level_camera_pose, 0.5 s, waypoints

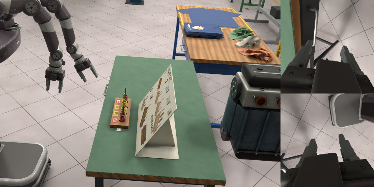R -438 870 1483, -14 99 0, -99 -14 3, 58. L -267 909 1717, 47 88 -2, -88 47 3, 74. Base. Camera 1732, 3 51 86, 100 -6 0
R390717621486599500401486503058 L433727679547588498412547503074 B500500500

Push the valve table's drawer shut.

R390717621486599500401486503080 L411719681540592498409540503080 B499500500
